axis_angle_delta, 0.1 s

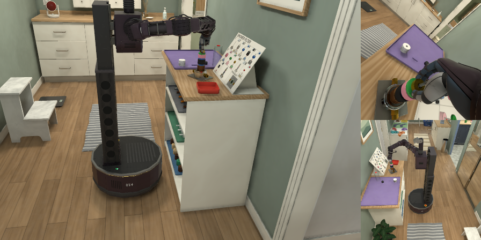R 483 -104 1037, 0 -1 -100, 16 99 -1, 23, tips 12 23 104, 20 57 105, 6 60 105, -8 35 47, -18 35 43. Base. Camera -31 -1793 1463, 20 86 -46, 98 -21 5

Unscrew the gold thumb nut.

position: 0.1 -0.1 0.0; rotation: 0.01 0.01 1.00 29.0; gripper: 0.6; thumb: 0.4 3.5 -1.7; index: -0.3 -1.9 -0.7; middle: -0.1 -2.1 -0.9; ring: 0.0 0.0 0.0; little: 0.0 0.0 0.1
base: 0.0 0.0 0.0
